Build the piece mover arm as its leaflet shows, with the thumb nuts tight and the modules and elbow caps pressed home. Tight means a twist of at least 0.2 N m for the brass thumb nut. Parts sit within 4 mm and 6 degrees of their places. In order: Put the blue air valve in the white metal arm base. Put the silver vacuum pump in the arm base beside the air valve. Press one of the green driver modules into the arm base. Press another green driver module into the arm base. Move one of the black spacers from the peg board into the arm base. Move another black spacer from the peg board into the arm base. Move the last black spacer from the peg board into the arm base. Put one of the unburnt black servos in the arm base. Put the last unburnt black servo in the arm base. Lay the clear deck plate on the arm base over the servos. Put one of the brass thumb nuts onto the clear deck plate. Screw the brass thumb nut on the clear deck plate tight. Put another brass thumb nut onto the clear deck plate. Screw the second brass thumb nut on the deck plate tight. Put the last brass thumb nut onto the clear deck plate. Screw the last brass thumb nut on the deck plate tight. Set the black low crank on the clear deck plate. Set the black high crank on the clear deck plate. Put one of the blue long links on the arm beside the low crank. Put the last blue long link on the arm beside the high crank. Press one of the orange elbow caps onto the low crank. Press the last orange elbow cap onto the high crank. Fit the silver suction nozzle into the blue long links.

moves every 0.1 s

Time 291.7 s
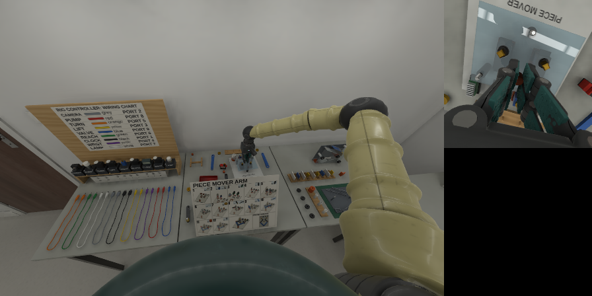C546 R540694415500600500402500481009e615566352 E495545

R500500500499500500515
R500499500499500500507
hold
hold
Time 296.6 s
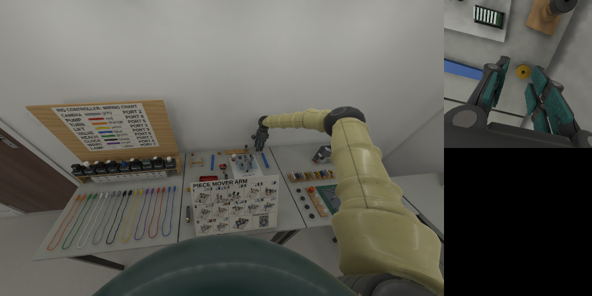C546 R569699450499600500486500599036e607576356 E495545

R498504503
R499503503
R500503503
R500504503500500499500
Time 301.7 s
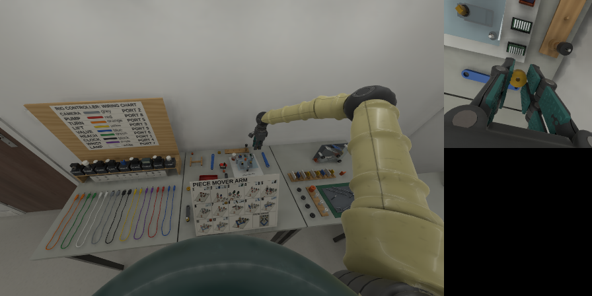C546 R561683436500600501487499599021e614556352 E495545

R481501467
R485504471
R489505482
R494508489
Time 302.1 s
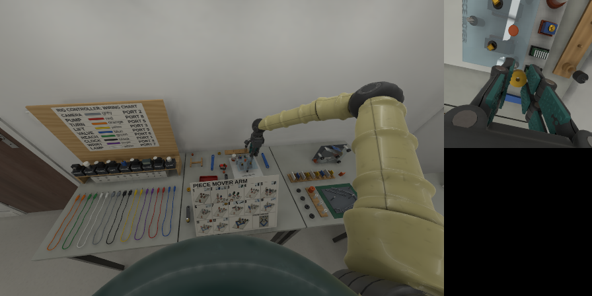C546 R553687422500600501487499599021e614554351 E495545

R498508495
R499505499
R499502500
R499501500
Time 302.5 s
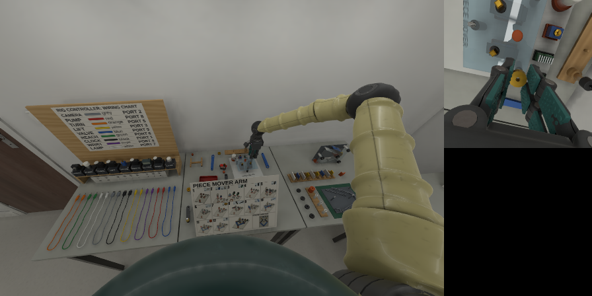C546 R552690421500600500487500599021e613555351 E495545

R500501500
R500501500
Re502504500
R499500500
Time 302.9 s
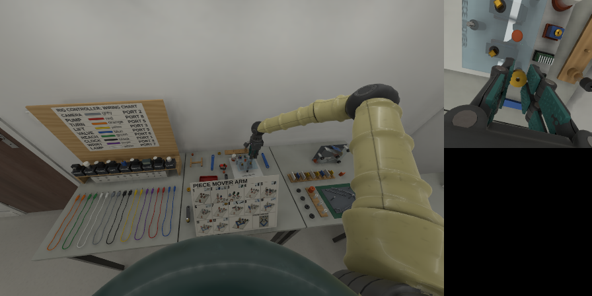C546 R553690421500600500487500599021e614556351 E495545

hold
hold
hold
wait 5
R500500500
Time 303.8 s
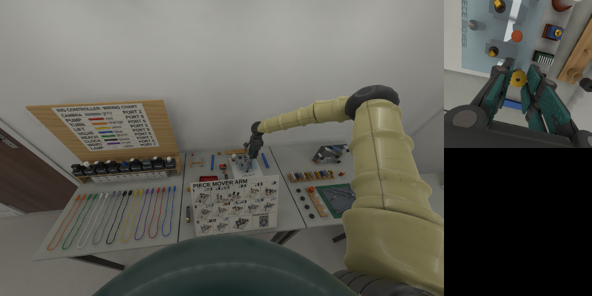C546 R552691421500600500487500599021e614556351 E495545

R501501500500499500500
R500502500
R500501500
hold
hold
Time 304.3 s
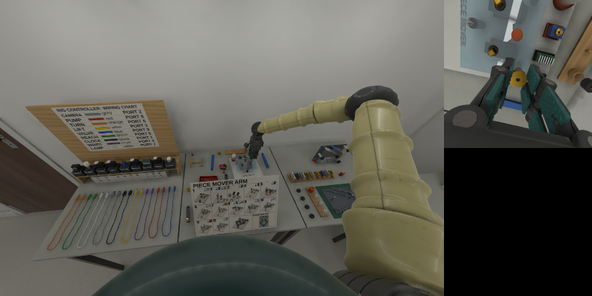C546 R553691421500600500486500599021e614557351 E495545

R499500500
R499501500
R500502500
R500502500
R500499500
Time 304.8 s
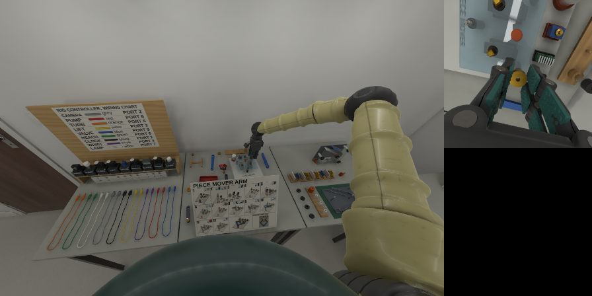C546 R553692421500600500486500599021e614557352 E495545

hold
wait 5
R500500499
R499501499
hold
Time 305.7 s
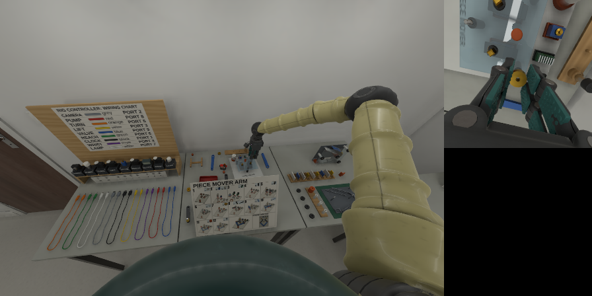C546 R553692421500600500486500599021e614557352 E495545

hold
R500500500
hold
R500500500
R500501500
